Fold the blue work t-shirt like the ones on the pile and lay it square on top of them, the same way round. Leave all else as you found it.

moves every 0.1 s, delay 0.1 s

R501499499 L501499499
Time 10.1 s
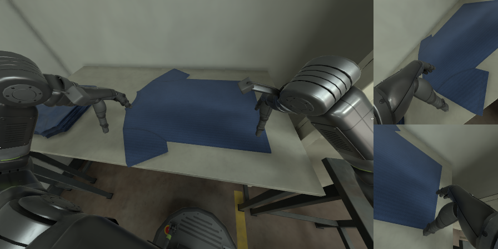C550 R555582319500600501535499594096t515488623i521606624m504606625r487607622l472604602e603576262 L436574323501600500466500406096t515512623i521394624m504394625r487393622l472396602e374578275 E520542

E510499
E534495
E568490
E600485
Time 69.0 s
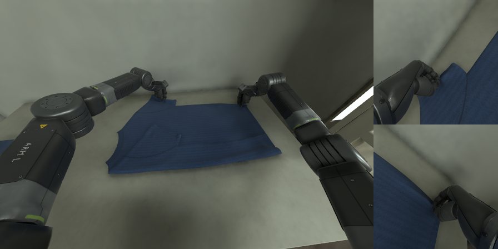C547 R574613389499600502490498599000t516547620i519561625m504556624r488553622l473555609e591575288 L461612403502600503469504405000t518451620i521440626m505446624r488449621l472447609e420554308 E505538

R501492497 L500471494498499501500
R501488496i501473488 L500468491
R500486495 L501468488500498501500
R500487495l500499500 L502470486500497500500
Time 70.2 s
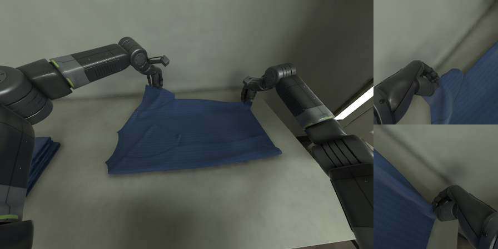C548 R575603383500600500490500599000t516548620i520560626m503555624r488552622l473554609e596573285 L463583387500600501484501401000t518451620i521440626m505446624r488449621l472447609e408535301 E505538

R501494489m500488494 L503485473499492501500e493486492
R501494489t505533478 L503487472500492500500e493484492
R501495488 L503488470500491500500
R501497487l500499500 L503491470499491500500
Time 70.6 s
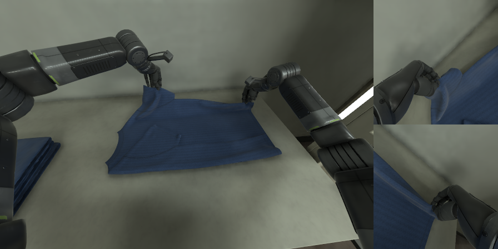C547 R575601379500600500490500599000t516549620i522559626m503555625r488551622l472553609e599573283 L464577377500600501494501400000t517451620i521439626m505446624r488449621l472447609e404529297 E505538

R500497488 L504493470499491501500
R500497488 L503495469499491500500
R501498488 L504498468499491500500
R501499488 L503499468500491500500
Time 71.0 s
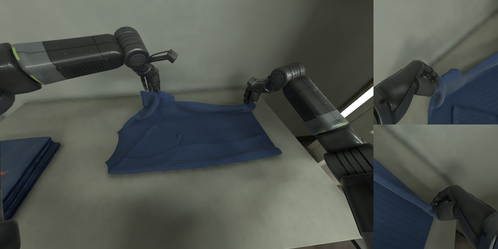C548 R576600375500600500490500599000t516549620i522559626m503555625r488551622l472552609e602574280 L465575365499600501507501400000t517451620i521440626m505446624r488449621l472447609e401525294 E505538

R501500488 L503502468500491500500e499493496
R500501489 L502505468499491500500e499493496
R500502489 L503507469499491500500
R501502489 L503508471499491500500
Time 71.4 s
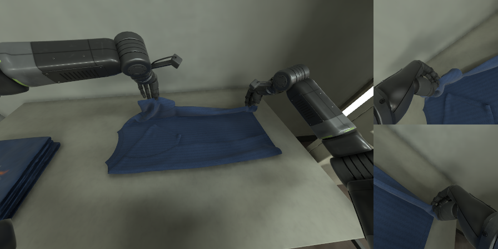C548 R576600370500600500490500599000t516549620i522559626m503555625r488551622l472552609e605576277 L466575353500600501520501402000t517451620i521440626m505446624r488449621l472447609e400523292 E505538

R501503489 L503510472499492501500
R501503489 L503513472499492501500
R501503490 L502515473500492500500
R500504490 L501516474500493500500
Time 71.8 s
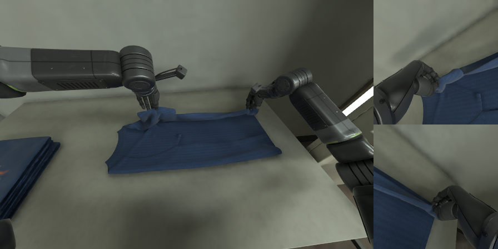C548 R576601367500600500490500599000t516549620i522559626m503555625r488551622l472552609e608577274 L467579342499600500531500405000t517450620i521440626m505446624r488449621l472447609e400522292 E505538

R500505491 L501517476500494500500e506502504
R501505493 L501519477499494500500e506503505
R501505493 L501521479499494500500e507504506
R500506493 L501523481499495500500
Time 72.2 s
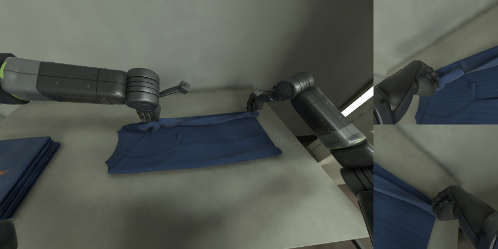C548 R577603363500600500490500599000t516549620i522559626m503555625r488551622l472552609e610579272 L468587333499600500540501408000t517450620i521440626m505446624r488449621l472447609e402523293 E505538

R500507494 L500524484500496500500
R500507495 L500524486500496500500
R500507495 L501524487499497500500
R500507495 L502524490500497500500
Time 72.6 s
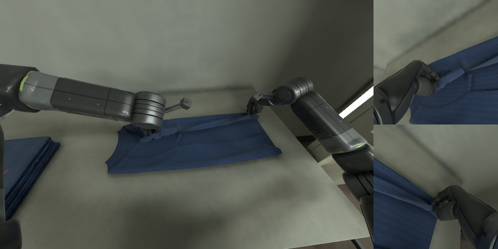C548 R577606361500600500490500599000t516549620i522559626m503555625r488551622l472552609e611580270 L468596326499600500545500411000t517450620i521439626m505446624r488449621l472447609e404526296 E505538

R500507497e502500497 L501525492500498500500e508511508
R499507498 L500523495
L500515497
hold
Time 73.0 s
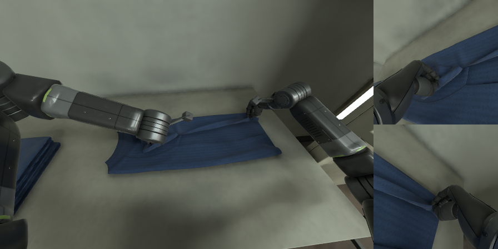C547 R577610361500600500489500599000t516549620i522559626m503555625r488551622l472552609e612581268 L469606323499600500548500412000t517450620i521440626m505446624r488449621l472447609e407531299 E505538

R500499499
hold
L499499499
hold
hold
R499499500 L499500500
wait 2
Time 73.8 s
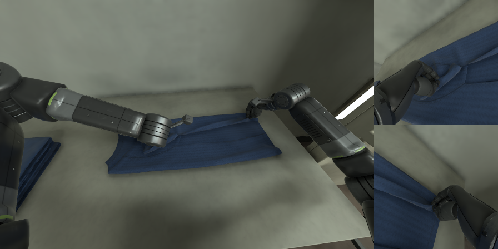C547 R577610361500600500490500599000t516549620i522559626m503555625r488551622l472552609e612581268 L469608323499600500548500412000t517450620i521440626m505446624r488449621l472447609e407532300 E505538

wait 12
R500498500 L499498500
R500498501t504526484i497476489m502490495r500501500l500501500 L498498501t503475485i498526489m500509496r500499500l500499500
R499498502t501507496i498488495m501497498r500506500l500506500 L498497502t500493497i499514495m500501499r500494500l500495500
R498498503t499491503i498497499m501502500r500507500l500505500 L498498502t498510503i499505498m500497500r500493500l500494500
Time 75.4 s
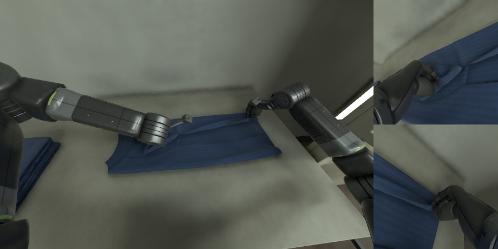C547 R577610361500600500490500599000t516549620i523559626m504555625r488552622l472553609e612581268 L469608324499600499548500412000t518451620i523440627m504446625r488449621l472447609e407532300 E505538

R499497503t499481504i498505499m500508500r500509499l500511500 L498497502t497520504i498497499m500490501r500491500l500489500
R499496503t499484504i499500499m500504500r500504500l500505500 L498497502t497516505i499502499m500495501r500496500l500496500
R499493503498501500500t500483502i500507500m500507500r500507500l500508500 L497494503498500499500t498515503i500494500m500493501r500493500l500493500
R499491504495501499500t500495501i500502501m500502501r500504501l500503500 L497491504495500497500t499504501i500498500m500498500r500496500l500497500
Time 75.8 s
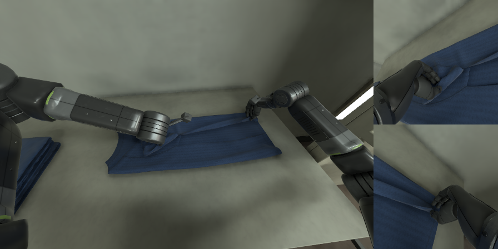C548 R577610362500600500490500599013t515533624i521561625m504561625r488560621l472562609e611581269 L468607325499600499548500412014t515468625i521440626m504439626r488440621l472438609e406532299 E505538

R499489505493500499500t500494500i500508500m500507500r500508500l500508500 L496489505494499496500t500506499i500492500m500493500r500492500l501492500
R498489505492500499500t500500499i500503500m500503500r500503500l500503500 L496489505494499496500t500499499i500499500m500500499r500499500l501499500
R498489505493500499500t500494500i500507500m500507500r500507500l500508500 L496490505494500496500t500504500i500495500m500495500r500495500l500495500
R499489505493500499500t500499500i500502500m500502500r500502500l500502500 L496489505494500496500t500501500i500498500m500498500r500498500l500498500
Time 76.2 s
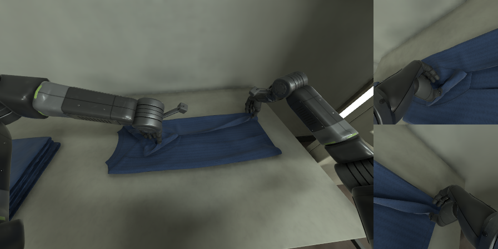C548 R577606364500600490490510599025t515527624i521567625m504567625r488567622l472569609e608577275 L467603327504600491548490413023t515472624i521435625m504435625r488434621l473432609e402531297 E505538

R500489506493500499500t500494500i500506500m500506500r500507500l500507500 L496490505494500496500t500507500i500492500m500492500r500492500l500492500
R499489505493500499500t500490500i500510500m500510500r500510500l500510500 L497490504494500496500t500511500i500489500m500489500r500489500l500489500
R499492503t500488500i500512500m500512500r500512500l500512500 L498493502t500513500i500487500m500487500r500487500l500489500
Ri500508500m500508500 Ll500492500
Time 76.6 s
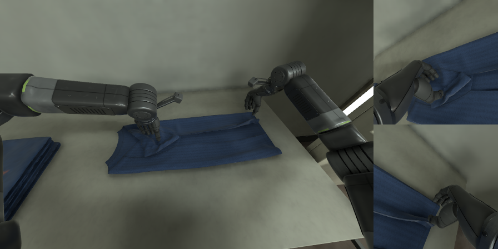C548 R577602366502598481490519598043t515518624i521576625m504576625r488577622l472579610e603573281 L466600328509598483547480414042t515481625i521424626m504424625r488424621l472422610e399531294 E505538

hold
Rr500501500
hold
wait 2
R499502494499500500500 L501503497499500499500
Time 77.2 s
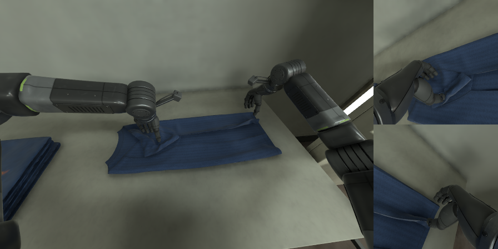C548 R577602366502598481490520598055t515512624i521582625m504582625r488582622l472585610e602572282 L466599329510598483547480414055t514488625i521418625m504418625r488418621l472416610e398531294 E505538

R498505488 L503507495
R498508485498500500500 L504510494498500499500e506503504
R498508486498499500500 L505511494e505501504
R498508486 L504511494498499499500
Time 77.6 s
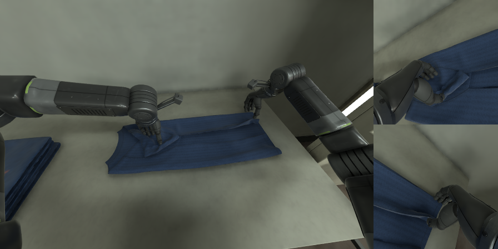C547 R576605362502598479490521597055t515512624i521582625m504582625r488582622l472585610e604574280 L467603327511598481547478414055t514488625i521418625m504418625r488418621l472416610e399532295 E505538

R497507486498500500500 L504510493
R499503487 L504506492
R501500487 L504502489
R502499487 L505500487
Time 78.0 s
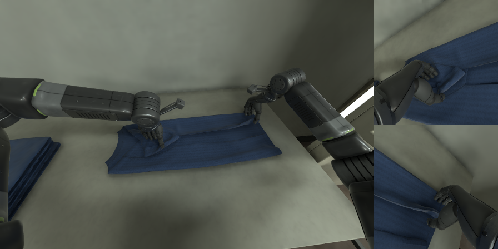C548 R576607357502597477490523597055t515512624i521582625m504582625r488582622l472585610e607576276 L469606324512597480548476415055t514488625i521418625m504418625r488418621l472416610e400533296 E505538

R502499487 L505499486
R501500488 L506499486
R501499488 L506499486
R501499487 L505499486
